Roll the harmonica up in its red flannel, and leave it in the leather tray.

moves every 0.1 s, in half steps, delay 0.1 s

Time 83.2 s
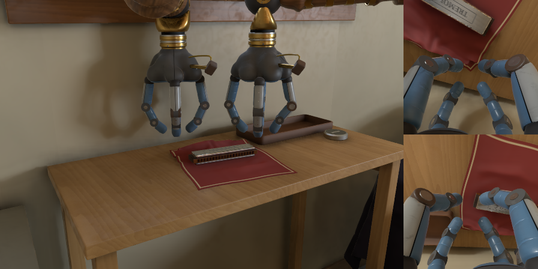C517 R532556455500600499401500516047t500467679i534500679m500533679r465500679e633468433 L484556456500600500508500400043t500531679i531500679m500469679r469500679e488475352

R452502571500472500500t500501500i499500500m500499500r502500500
R463498548501480501500t500498501i502500501r499500501
R482498524503488503500
R497496508
hold
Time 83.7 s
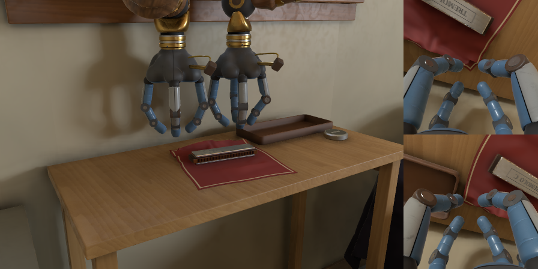C517 R522557473501600500400501492043t500469679i531500679m500531679r469500678e617456442 L484556456500600500508500400043t500531679i531500679m500469679r469500679e488475351

hold
hold
R500500497
R499502499t500503500i497500500m500496500r503500500 L503502500t500497500i496500500m500504500r503500500
R492516497499504501500t500502499i496500499m500496499r503500499 L510516507500502500500t500498499i495500498m500504498r504500498
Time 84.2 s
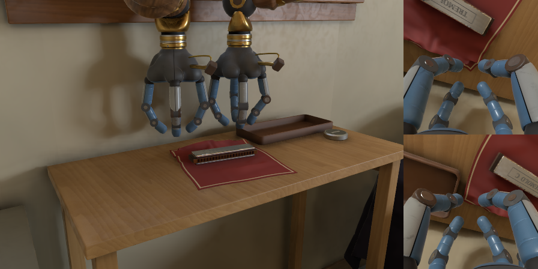C517 R522557473500600500400500492043t500468679i531500679m500531679r468500679e618456442 L484556456500600500508500400043t500531679i531500679m500469679r469500679e488475351

R483532497499506501500t500507497i489500495m500489495r510500496 L517532514500506500500t500493497i488500495m500511495r512500495
R477546497500508503500t500501500i499500500m500498500r501500500 L518550518501508499500t500499500i497500499m500503499r503500499
R479550499500508503500t500505498i494500497m500493497r506500497 L514554517501508499500t500495498i492500497m500508497r507500497
R489538497t500499501i504500502m500504502r498500502 L511542509t500491496i487500494m500513494r512500494
R497520497t500501500i498500500m500498500r502500500 L506522500t500499502i502500503m500499503r499500503
